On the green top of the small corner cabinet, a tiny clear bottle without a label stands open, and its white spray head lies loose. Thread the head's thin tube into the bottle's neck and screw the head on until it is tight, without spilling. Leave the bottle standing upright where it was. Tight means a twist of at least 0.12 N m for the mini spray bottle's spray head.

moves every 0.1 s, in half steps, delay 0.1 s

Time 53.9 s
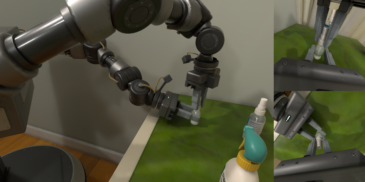C526 R553573377500600500581500559021e498494343 L555580376593524471470500404030e456541447

R500498500500558500500
R499498498500572500500
R499498498500580500500
R499500498500582500500
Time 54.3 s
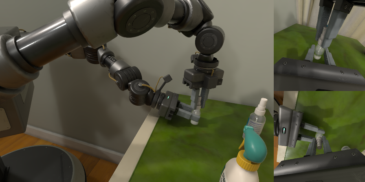C526 R553573377500600500598501518021e499496343 L555580376593524471470500405030e456541447

R500500500499584498500
R500500500500584500500e503508497
R500500500500584500500e500500500
R500500500500584500500
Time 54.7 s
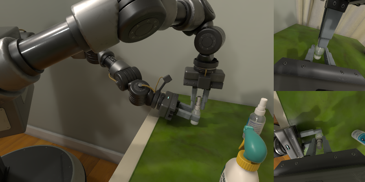C526 R553573377500600500593500463021e500498343 L555580376593524471470500405030e456541447

R502500499499584498500e500500500
R502500499500584500500
R502498499500584500500e498496501
R500500500500584500500
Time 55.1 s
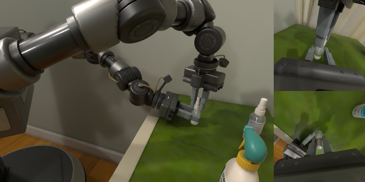C526 R553573377499600500559501419021e501498343 L555580376593524471470500405030e456541447

R500498500499582498500e499494498
R500500500499584498500
R500500500499582498500e497494499
R500500500500584500500
